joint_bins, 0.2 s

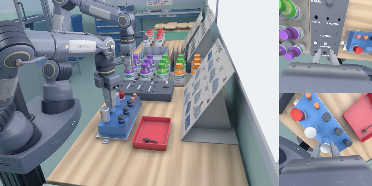R joints -5 41 47 97 -44 76 -166, 400 7 63, 0 0 -100, 80 -60 0, 33. L joints -7 9 -10 100 -20 71 4, 408 294 106, 0 0 -100, 1 -100 0, 28. Torso joints 456. Base. Camera 720 -724 475, -23 87 -44, 97 23 -7

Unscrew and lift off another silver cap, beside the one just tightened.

127 124 130 123 132 135 125 0 128 128 128 128 128 128 128 64 128 128 128 128
